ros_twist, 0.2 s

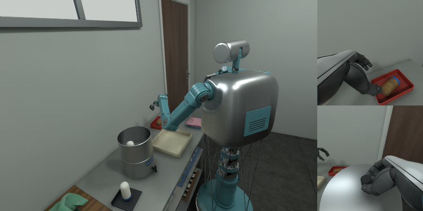R 570 -177 370, -16 58 -80, 92 37 9, 21, tips 15 27 124, 22 67 125, 4 60 125. L 576 354 223, 36 -30 -88, -69 -72 -4, 62, tips 15 -8 125, 22 -85 126, 4 -86 125. Base. Camera -692 722 851, 87 -27 -41, -33 -94 -9

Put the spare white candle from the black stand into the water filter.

right_twist: {linear: {x: 0.000, y: 0.000, z: 0.000}, angular: {x: 0.00, y: 0.00, z: 0.00}}
right_gripper: {position: 0.007}
right_thumb: {thumb_x: 0.000, thumb_y: 0.000, thumb_z: 0.000}
right_index: {index_x: 0.000, index_y: 0.000, index_z: 0.000}
right_middle: {middle_x: 0.000, middle_y: 0.000, middle_z: 0.000}
left_twist: {linear: {x: -0.092, y: 0.015, z: 0.217}, angular: {x: 0.23, y: 0.20, z: -0.42}}
left_gripper: {position: 0.062}
left_thumb: {thumb_x: 0.000, thumb_y: 0.000, thumb_z: 0.000}
left_index: {index_x: 0.000, index_y: 0.000, index_z: 0.000}
left_middle: {middle_x: 0.000, middle_y: 0.000, middle_z: 0.000}
cmd_vel: {linear: {x: 0.000, y: 0.000}, angular: {z: 0.00}}
